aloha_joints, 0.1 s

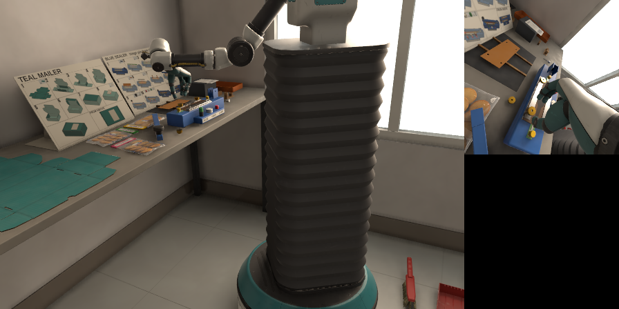R joints 31 7 61 -26 -112 119, 452 -386 902, 0 0 -100, -63 -78 0, 38, tips 14 20 124, 24 73 125, 6 73 125, -10 41 66, -21 39 59. Torso joints 459. Base. Camera 397 1229 1277, -9 -92 -38, -99 12 -5
[0.546, 0.118, 1.057, -0.455, -1.959, 2.071, 0.39, 0.014, 0.020, 0.124, 0.024, 0.073, 0.125, 0.006, 0.073, 0.125, -0.010, 0.041, 0.066, -0.021, 0.039, 0.059, 0.459, 0.000, 0.000, 0.000]

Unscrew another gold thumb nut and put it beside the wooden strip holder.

[0.546, 0.119, 1.039, -0.449, -1.945, 2.087, 0.40, 0.015, 0.021, 0.124, 0.024, 0.073, 0.125, 0.006, 0.073, 0.125, -0.010, 0.041, 0.066, -0.021, 0.039, 0.059, 0.459, 0.000, 0.000, 0.000]
